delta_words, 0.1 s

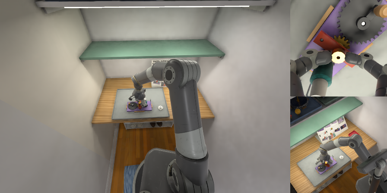R -50 724 547, 0 100 0, -64 0 77, 22, tips 0 -24 158, 30 106 171, 0 21 159, -30 109 170. Base. Camera 786, 0 75 66, 100 0 0

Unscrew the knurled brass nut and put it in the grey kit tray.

R right 1 away 1 cw 5 open 5t500496500i500503498m500503500r500501500 B500500500
